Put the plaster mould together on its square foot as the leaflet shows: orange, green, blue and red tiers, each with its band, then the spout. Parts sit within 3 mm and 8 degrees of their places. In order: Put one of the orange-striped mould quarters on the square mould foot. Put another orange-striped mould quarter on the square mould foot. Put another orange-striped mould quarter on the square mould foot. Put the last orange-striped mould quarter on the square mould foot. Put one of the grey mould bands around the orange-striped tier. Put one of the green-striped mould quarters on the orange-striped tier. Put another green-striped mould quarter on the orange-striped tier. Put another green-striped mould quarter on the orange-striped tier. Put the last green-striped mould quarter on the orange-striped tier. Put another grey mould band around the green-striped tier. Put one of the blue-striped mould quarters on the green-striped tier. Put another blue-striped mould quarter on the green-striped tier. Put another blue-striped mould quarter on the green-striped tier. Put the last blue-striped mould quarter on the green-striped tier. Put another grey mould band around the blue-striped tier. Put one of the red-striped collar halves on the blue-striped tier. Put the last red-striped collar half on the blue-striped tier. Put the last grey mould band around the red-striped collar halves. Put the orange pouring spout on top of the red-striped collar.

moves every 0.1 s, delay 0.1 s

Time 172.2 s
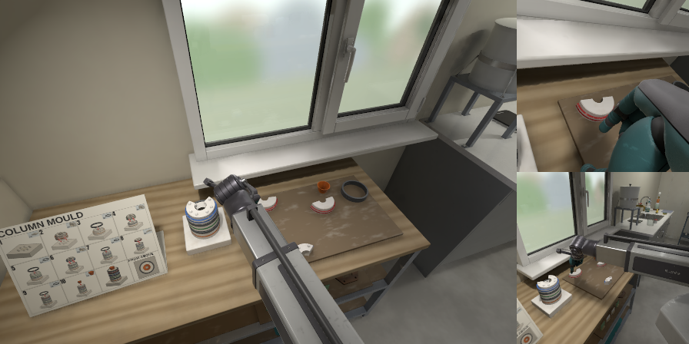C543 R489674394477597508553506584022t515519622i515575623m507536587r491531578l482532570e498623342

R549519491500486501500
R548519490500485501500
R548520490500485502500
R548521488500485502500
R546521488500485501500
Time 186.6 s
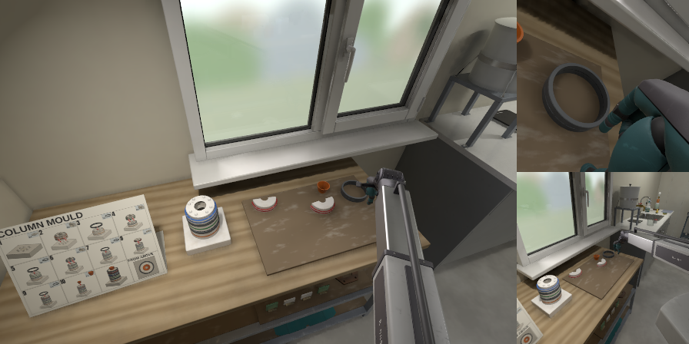C543 R619701429505600496524503597022t515520622i515576623m506536587r492531578l482532570e605647380

R500500500
hold
hold
R500500499
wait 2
R500500500
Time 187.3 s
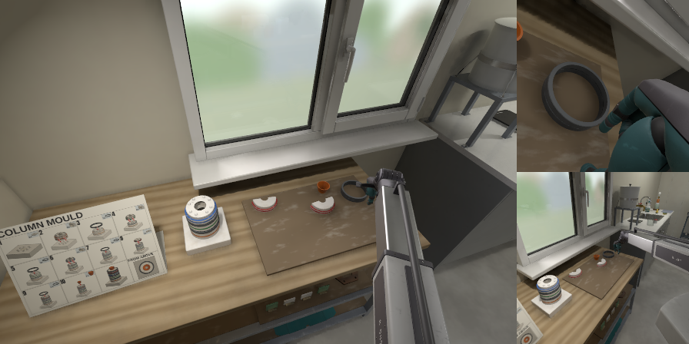C543 R619702429506600496524502597022t515520622i515576623m506536587r492531578l482532570e605647379

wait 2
B503503500
B513511500
B525520500
B533526500
B535528500
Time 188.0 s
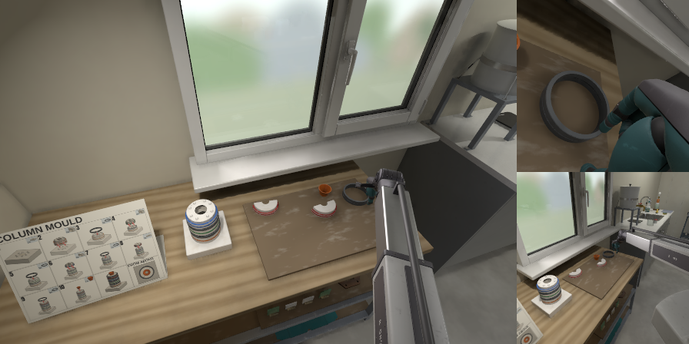C542 R613697431506600496524502597022t515520622i515576623m506536587r492531578l482532570e599643383

B531525500
B521517500
hold
hold
hold
